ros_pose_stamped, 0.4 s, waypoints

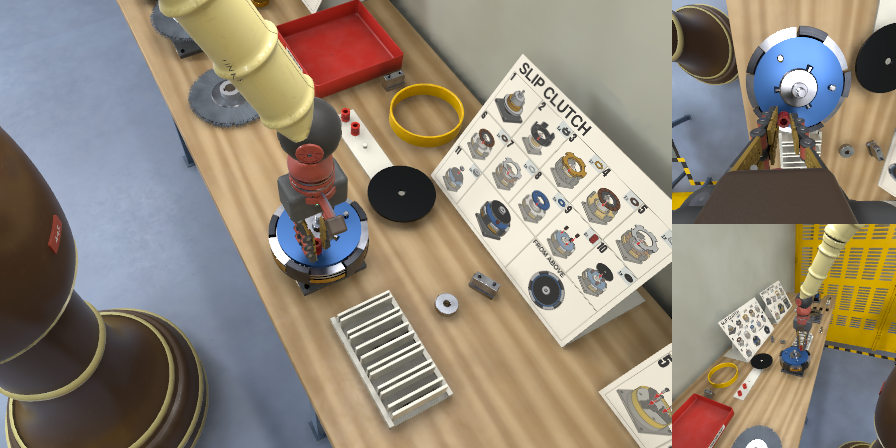R 625 -43 134, 0 0 -100, 93 36 0, 18. Base. Camera 609 -535 962, 5 53 -84, 99 -10 0
pose: {position: {x: 0.6245, y: -0.0433, z: 0.1344}, orientation: {x: -0.565, y: -0.825, z: 0.001, w: 0.000}}
gripper: {position: 0.0181}
base: {forward: 0.0000, left: 0.0000, turn_left: 0.000}

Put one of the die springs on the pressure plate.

pose: {position: {x: 0.6246, y: -0.0434, z: 0.1323}, orientation: {x: -0.565, y: -0.825, z: 0.001, w: 0.000}}
gripper: {position: 0.0130}
base: {forward: 0.0001, left: 0.0000, turn_left: 0.000}
